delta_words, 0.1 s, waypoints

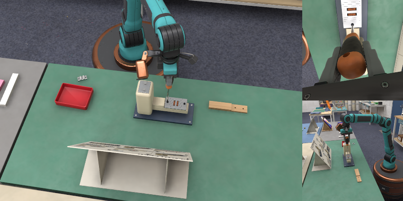R 49 1048 795, 0 100 0, 2 0 -100, 33. Camera 1295, -2 83 55, 100 2 0

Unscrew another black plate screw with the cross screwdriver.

R down 8 away 1 ccw 21 close 9
